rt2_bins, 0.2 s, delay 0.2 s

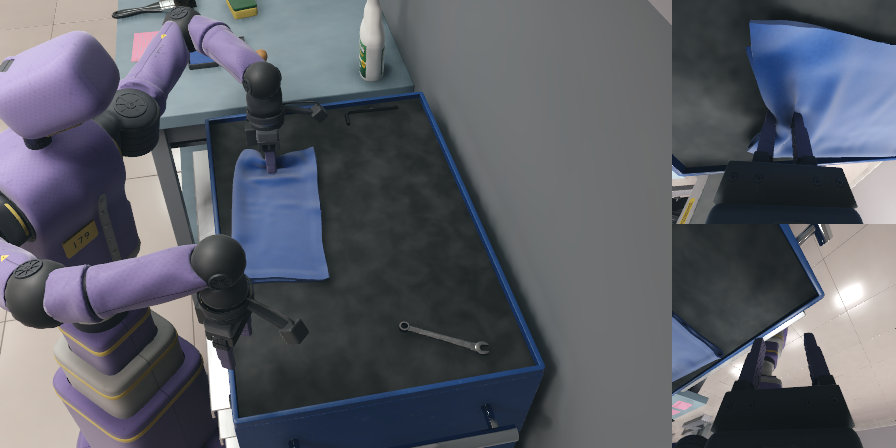R 448 -49 102, 0 0 -100, 26 -96 0, 44. L 200 334 16, 6 -7 -100, 64 -76 9, 17. Camera 856 -388 906, -39 55 -74, 83 56 -1

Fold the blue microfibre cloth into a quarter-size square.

0 128 128 128 128 128 128 89 129 128 129 129 128 128 224
